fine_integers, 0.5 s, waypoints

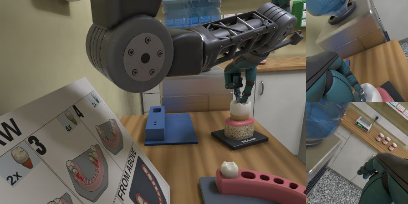R 590 -160 344, 0 0 -100, 100 0 0, 96, tips 15 -12 123, 21 106 124, 4 106 125, -13 107 122. L 392 27 140, 0 -1 -100, -94 -35 0, 3, tips 16 -34 125, 16 -59 126, 6 -45 65, -10 -42 58. Base. Camera -210 235 323, 95 9 -29, 7 -99 -8
59019,-15971,34438,-22212,-22214,1,9600,1493,-1204,12306,2112,10565,12424,394,10633,12532,-1255,10668,12163,39245,2700,14043,25773,-17861,129,315,1563,-3388,12473,1625,-5919,12605,644,-4487,6457,-984,-4207,5771,0,0,0

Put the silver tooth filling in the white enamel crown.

59003,-15962,34425,-22209,-22207,5,9600,1492,-1201,12307,2112,10562,12425,393,10631,12533,-1256,10666,12164,39270,2711,13743,25771,-17865,129,0,1673,-4291,12167,1685,-4991,12309,639,-4494,6457,-979,-4128,5811,0,-1,0
